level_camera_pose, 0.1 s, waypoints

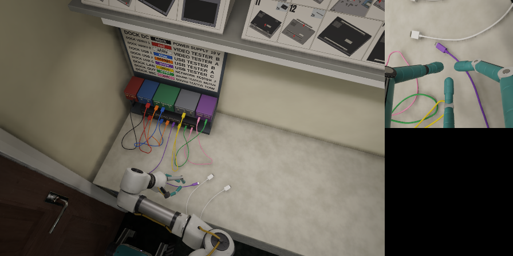R -48 1033 248, 55 82 15, -79 57 -22, 19, tips 0 -16 200, 14 8 200, -14 8 199. Base. Camera 1097, 1 88 47, 100 -1 0
R488758312555582515421557478019t500500500i500500500m500500500 B500500500

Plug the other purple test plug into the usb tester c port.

R490759312555582516421557477020m499500500
